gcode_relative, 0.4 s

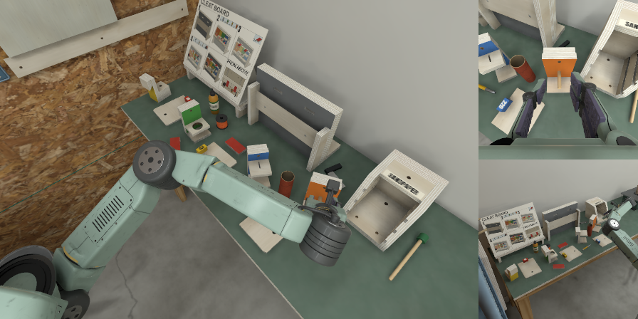R 542 -570 168, 69 -17 -71, -24 -97 0, 44. Base. Camera 187 -420 784, 61 11 -79, 14 -99 -3

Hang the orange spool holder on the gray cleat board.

G91 G1 X1.2 Y-2.5 Z-0.6
